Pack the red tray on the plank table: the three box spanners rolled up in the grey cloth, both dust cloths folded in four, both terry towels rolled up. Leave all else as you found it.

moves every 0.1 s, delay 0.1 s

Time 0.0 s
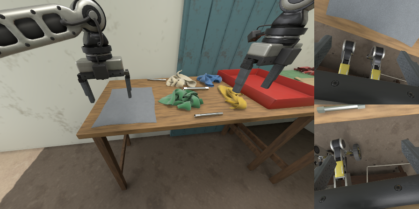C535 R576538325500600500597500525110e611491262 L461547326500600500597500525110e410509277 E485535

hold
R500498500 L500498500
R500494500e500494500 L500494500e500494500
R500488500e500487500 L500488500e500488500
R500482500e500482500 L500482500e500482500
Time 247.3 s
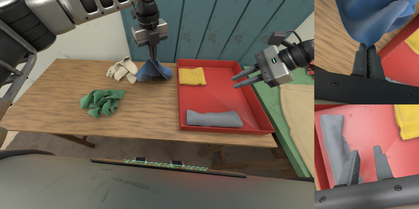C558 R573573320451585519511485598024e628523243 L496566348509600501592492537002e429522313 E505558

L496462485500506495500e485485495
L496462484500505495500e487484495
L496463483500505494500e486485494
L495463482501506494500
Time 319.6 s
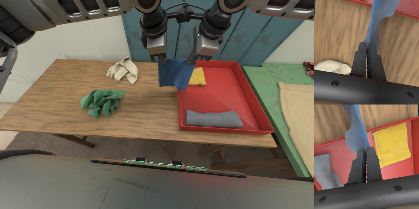C558 R531562338488594530508471595004e601510286 L507562339522593528497529404005e424518311 E505558

R522500517507501500500 L522500516506499499500
R522500517507500500500 L522500516506499500500e520495503
R521500516506500499500 L521500516506500500500
R520501515506501499500 L520500516507500499500
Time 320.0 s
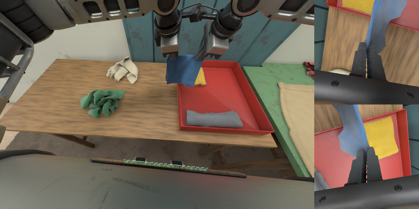C558 R540563344488592538509463592004e606512282 L516563345523591535498536407004e434517313 E505558

R520502515506501500500 L519501515507499499500
R521502516506500500500 L521501515506499499500
R525503520507500500500e509504491 L526503519507499499500
R530505523509501499500e509504490 L530506524509499499500
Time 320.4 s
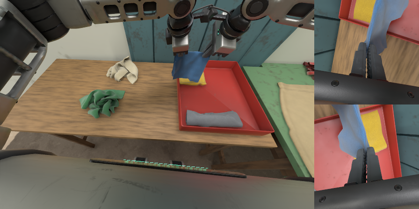C558 R550563352489588547509454588004e610514279 L525563353523587544499545411004e442517314 E505558

R529508524509501500500 L529509524509499500500
R524510523508501500500 L524511523508500500500
R517513520507501499500 L517513520507500499500
R511516516505500499500 L511516516506500499500
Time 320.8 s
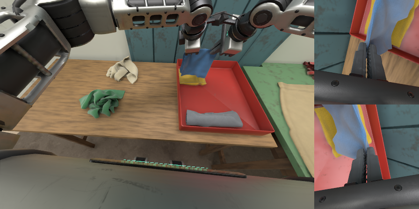C558 R561566361490582557510444582004e613517275 L537566363523581554500555417004e455520313 E505558

R506517511504500500500 L506517511505499499500
R503515506503500500500 L503515507
R501509502 L501509503
L500503501501500500500
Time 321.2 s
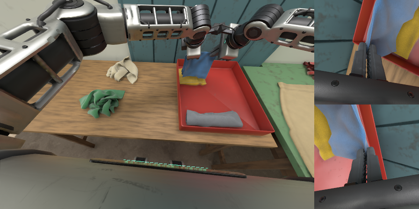C558 R565573366491578562510439579004e613521276 L541573368523577559502560420004e459524313 E505558

R500500500
hold
L500500500
hold
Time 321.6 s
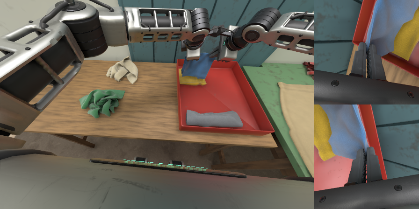C558 R565574367491578562509439579004e613521276 L541574368523577560502561421004e460525313 E505558

hold
hold
hold
hold
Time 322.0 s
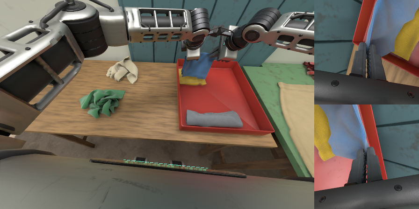C558 R565574367491578562509439579004e613521276 L541574368523577560502561421004e460525313 E505558

hold
hold
hold
hold
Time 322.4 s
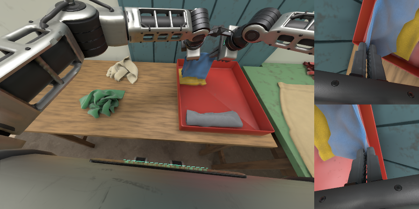C558 R565574367491578562509439579004e613521276 L541574368523577559502561421004e460525313 E505558

hold
hold
hold
R500506497 L499505498
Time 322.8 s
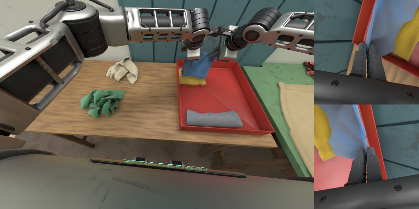C558 R565574367491578562509439579004e613521276 L541574368523577559502561421004e460525313 E505558

R499511494 L499511495
R499513490501500500500 L499513490
R499511487 L499511486
R499509482499500500500 L499509482499500500500e496499501
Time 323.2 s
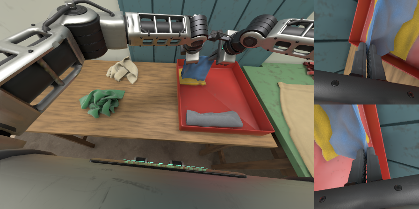C558 R565577364491578562510439578004e614523275 L540577366523577559502561421004e459527313 E505558

R499507479498500500500 L499508479498501500500
R499507476497500501500e508498488 L499507476497501501500
R499508474495500501500 L498508474496500501500
R498511472493500500500 L498511472493500501500
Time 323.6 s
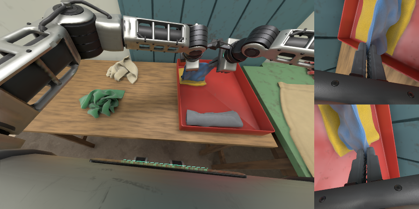C558 R564581356491579560510441580004e617523270 L540581357524578557501559419004e457526313 E505558

R498514470491499500500 L498514471491501501500
R498518470491499501500 L498518470491501502500
R498522470491499502500 L499521469491500504500
R498526470491499502500 L499525470491500506500
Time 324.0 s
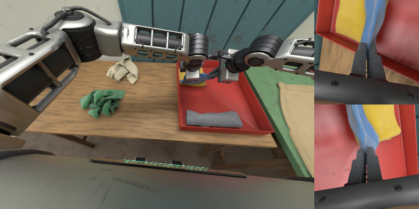C558 R563587343490586551510450586004e620524266 L539587345522585548499550413004e455529313 E505558

R498528471490499501500 L499528470490500506500
R498529472489499502500 L498529472489500505500
R498529473489498503500 L498530473489500505500
R499529474489498503500 L498529475489500506500
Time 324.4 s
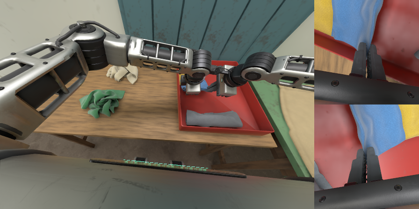C558 R562598331487592538510463592004e621528264 L538598332515592536496537407004e459535312 E505558

R499526476490499503500e500504499 L499526476490500505500e510510496
R499521480492499502500 L499521480492500503500e506508497
R499516484493499501500 L498516484493500501500
R499509491495500500500 L499509490495500500500
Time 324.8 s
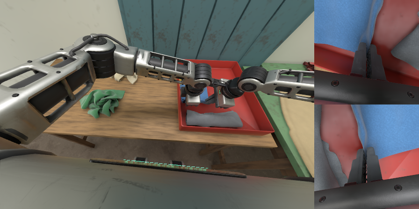C558 R562609321482595524509477597004e621530263 L538609322509597522494523403004e462540311 E505558

hold
hold
hold
R500499501500500500515 L500500501500500500514
R500497502500500500514 L500498502
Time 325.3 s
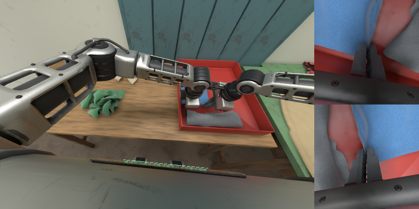C558 R562611318482596520509481598004e621530263 L537611320509598518494519402004e462541310 E505558

R500496503 L501497503
R500496502 L501495503
R500495497 L500494498
R500493493 L499492493
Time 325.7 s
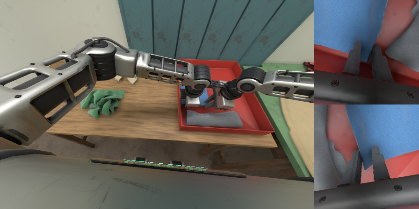C558 R562610319482596520509481598018e621530263 L538610321509598518494519402018e462541310 E505558

R500489490 L499489490
R499485489500500500505 L499485489500500500505
R499480488 L499481488
R500476489 L499476489
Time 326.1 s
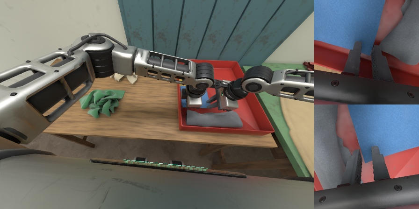C558 R562606316482596520509481598018e623528260 L537606318509598519494519402018e461539311 E505558

R500468491 L500467492
R500463494 L498461494
R500468497500499503500 L489464499498500498500
R500478500500499506500 L478471503496500496504
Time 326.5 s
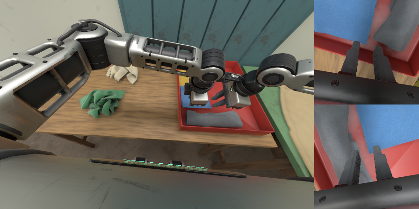C558 R561592312482596521509481598023e625525255 L537592313509598519494519402023e460532312 E505558

R502484501500499507505 L470478506495500495500
R503484501500499507503 L466482507495501495504e454492503
R505485501500499507500 L465486507496501495500
R506485501500500507500 L464488507496501495503
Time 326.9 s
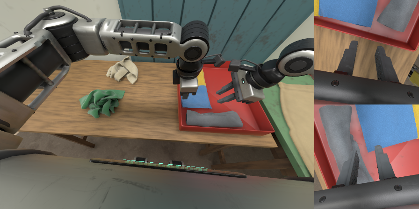C558 R562584311473594520509481598026e627523249 L525582315516598512495513401031e445529314 E505558

R507486501500499507500 L464491508495501495500
R508486501500499507500 L463491509495501494503
R509487501500499507500 L463492508495500494500
R509487501500499507504 L463493508495500495500
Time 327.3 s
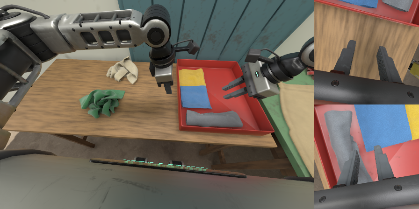C558 R565578312464591520510482598026e628523243 L512577318523597507494508401037e425529312 E505558

R509488502500499507500 L463494509496501495500
R510488502500499506500 L463494509496501495503
R511489501500500505500 L462494509497500496500
R511490501500500503500 L464496509498500498500
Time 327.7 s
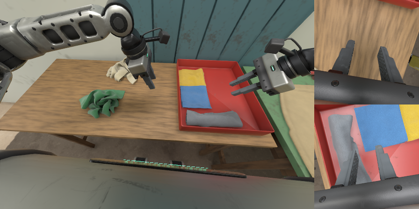C558 R569572313454587520510483598030e629524238 L494574322532595500494502400040e407531304 E505558

R507494500 L478498505
L492499502
hold
hold
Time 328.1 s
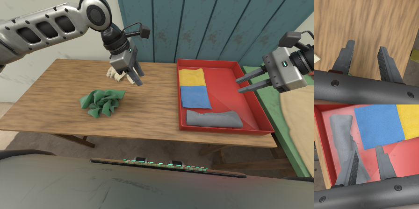C558 R572569313452585520510483598030e629524236 L484573325534594498493500400040e399531299 E505558

L498501506499506504500
L495502511499512509503e516492512
L494503514500515511500e518491513
L493504514500515511495e518493512
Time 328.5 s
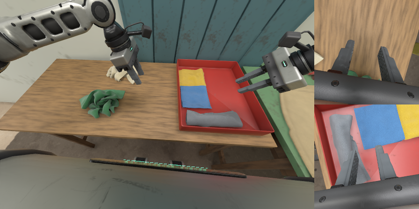C558 R572569313452585520510483598030e629523236 L483573326530595495488499401041e402530301 E505558

R500500500 L493504514500515511500
L493504514500515511500
L493504514500515511500
L493505514500514511500
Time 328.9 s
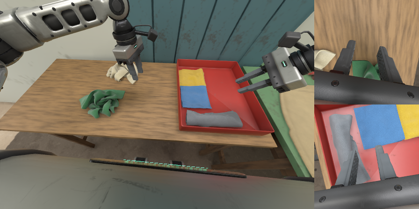C558 R572570313452585520510483598030e629524236 L480575333510599490464494407038e410527306 E505558

L493505514500514511500
L493505514500515511503
L493504515500515511500
L493504515501515511495
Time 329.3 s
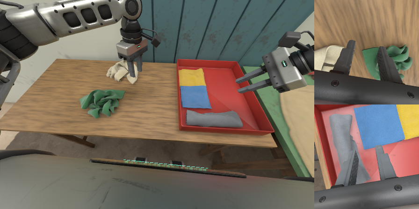C558 R572570313452585520510483598030e629524236 L477577338494599489448488415038e418526310 E505558

L493504515500515511500
L493505515500514511500
L494505515500514510500
L494504515500515510500
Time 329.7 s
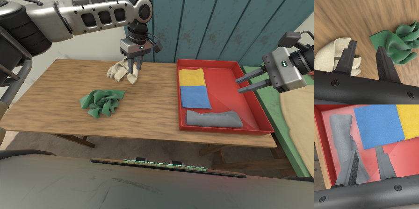C558 R572570313452585520510483598030e629524236 L474579346474596493432476430034e426524312 E505558

L493504515500515511500
L493504516500515511503
L494504516500515511500
L494504516501515511494
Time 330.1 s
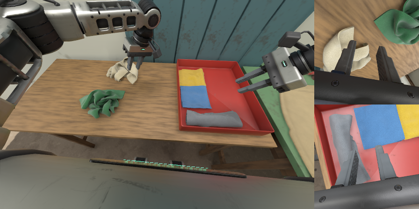C558 R572570313452585520510483598030e629524236 L471581352458591500423465447037e433524314 E505558

L494504516501515511500e513495501
L494504516500514510500
R500500500 L495503516500514510500
L495504516500515511500
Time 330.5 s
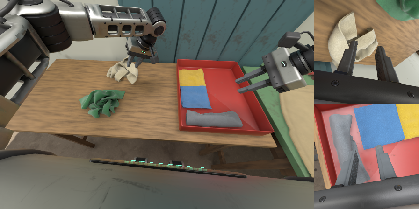C558 R572570313452585520511483598030e629524236 L468582359446583511420452464031e439523314 E505558

L494504516500515511500
L494505516500515511503
L495505516500515510500
L495504516500515510496
